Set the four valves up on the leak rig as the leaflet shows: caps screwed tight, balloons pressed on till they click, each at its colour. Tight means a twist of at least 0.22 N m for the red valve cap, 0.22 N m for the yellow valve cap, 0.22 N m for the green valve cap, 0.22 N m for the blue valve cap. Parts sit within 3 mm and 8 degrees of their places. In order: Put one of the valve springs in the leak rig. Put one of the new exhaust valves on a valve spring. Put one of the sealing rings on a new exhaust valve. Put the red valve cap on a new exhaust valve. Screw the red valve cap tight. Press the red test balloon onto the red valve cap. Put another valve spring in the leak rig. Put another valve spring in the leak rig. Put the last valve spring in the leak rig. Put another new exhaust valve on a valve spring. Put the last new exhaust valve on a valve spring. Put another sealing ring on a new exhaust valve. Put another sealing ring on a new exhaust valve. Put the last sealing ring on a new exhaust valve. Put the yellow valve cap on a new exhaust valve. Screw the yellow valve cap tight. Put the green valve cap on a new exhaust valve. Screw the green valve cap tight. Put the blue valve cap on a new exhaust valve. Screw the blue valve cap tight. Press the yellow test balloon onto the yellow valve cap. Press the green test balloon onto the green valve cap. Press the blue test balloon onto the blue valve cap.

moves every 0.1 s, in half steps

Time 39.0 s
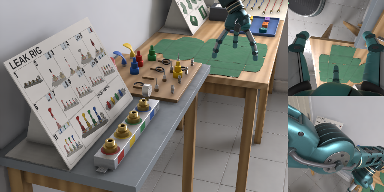C525 R587634632500600500426500567148t500416653i573542653m427542653e612551596

hold
R500494500e500494500
R500480500e500480500
R500466500e500466500
R500462500e500460500
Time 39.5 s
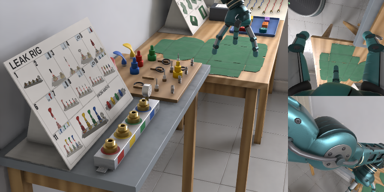C525 R587629633500600500426500567148t500416653i573542653m427542653e612548596

R502470500e500468500
hold
hold
hold
hold
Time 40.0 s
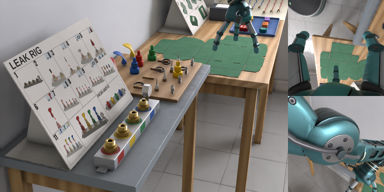C525 R587626632500600500426500567148t500416653i573542653m427542653e612544596

hold
R496506499501492506500t500503500i497498500m503498500
R492514500503484512500t500509500i493496500m507496500
R491518498501480514500t500512500i490494500m510494500
R492518500501480514500t500510500i491495500m509495500
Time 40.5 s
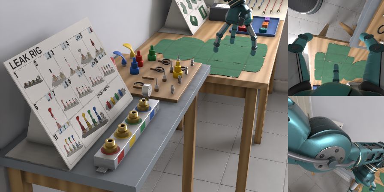C525 R585629632492600500419494558131t500426653i564537653m436537653e613548594

R493518497503478514500t500508500i491495500m509495500
R493516497503476514500t500505500i491495500m509495500
R494516493503474514500t500505500i491495500m509495500
R497514495503474514500t500506500i491495500m509495500
R498514492503474514500t500507500i491495500m509495500
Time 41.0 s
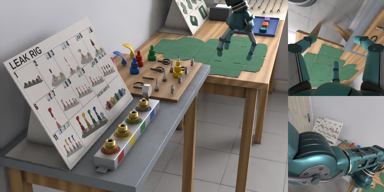C525 R584633631480598499410482539105t500436653i551530653m449530653e618556588

R500512492503472514500t500508500i490494500m510494500
R502510489505470513500t500508500i490494500m510494500
R503510487505470511500t500508500i490494500m510494500
R505508485505470511500t500508500i490494500m510494500
R507508484504468509500t500508500i489494500m511494500
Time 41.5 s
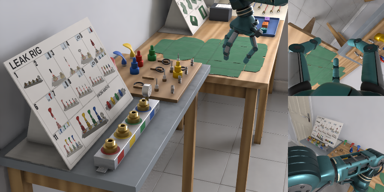C525 R584635628470595496405471514075t500448653i537521653m463521653e623563582

R510506481506468509500t500510500i489494500m511494500
R512504481506468509500t500512500i489494500m511494500
R516502480506466507500t500512500i490494500m510494500
R518500480508466507500t500513500i495497500m505497500
R520500477507466505500t500513499i496497499m504497499
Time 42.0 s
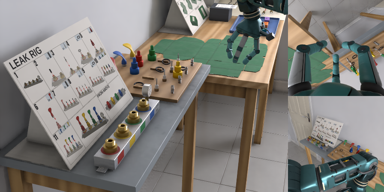C525 R588636623466594492408465484043t500466653i524514653m476514653e630570573

R523498474507466503500t500504499i495497498m505497498
R525496476507466503500t500512496i482489492m518489492
R527496475509466502500t500504500i499500500m501500500
R529494475508466500500t500508498i493496497m507496497
R531492475508466498500t500515494i487493492m513493492
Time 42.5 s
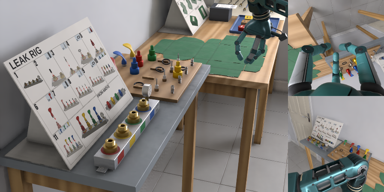C525 R594635617468594488416466457023t500476651i516509650m484509650e638576564

R532490477510468498500t500499501i506504502m494504502
R534490476510468498500
R535488474509468496500
R538486475509468494500
R538484477509470494500i502501501m498501501
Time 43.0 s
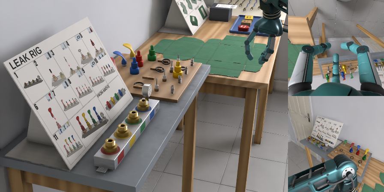C525 R604632610475596487433474430032t500475652i521512652m479512652e645579554

R538482479509470494500
R538480479510472492500
R538480479510472490500
R539480481510474490500
R539480481508474490500
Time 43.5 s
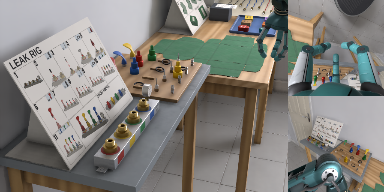C525 R615626605486599491451485414033t500475652i522512652m478512652e652581544

R539478481508476490500
R539476483510476490500
R540476485510478490500
R538476485508480490500
R534476486508482488500
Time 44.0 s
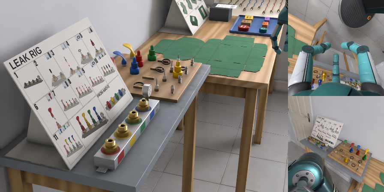C525 R624621602495600497467495406033t500475652i522512652m478512652e658581536

R530478487508482488500
R519486494
hold
R500500500500500500500
hold
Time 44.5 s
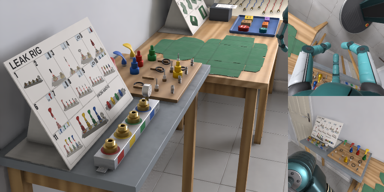C525 R628618600500600500475500403033t500475652i522512652m478512652e661581533

R500500500 B500500501
B500500507
B500500519
B500500534
R498500498 B500500548
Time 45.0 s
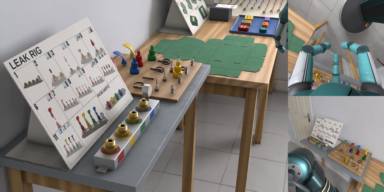C525 R625618598500600500479500402033t500475652i522512652m478512652e660580532

B500500559
B500500569
B500500575
B500500579
B500500580
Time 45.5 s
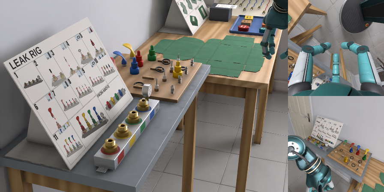C525 R607618583500600500506500400033t500475652i522512652m478512652e659581530

B500500579
B500500574
B500500566
B500500557
B500500546
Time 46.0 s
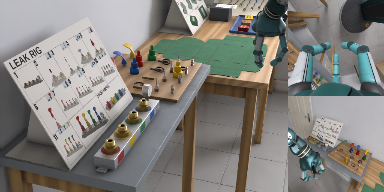C525 R596618568500600500528500404033t500475652i522512652m478512652e659581527

B500500532
B500500517
B503500505
R501500503 B511500500
B524500499
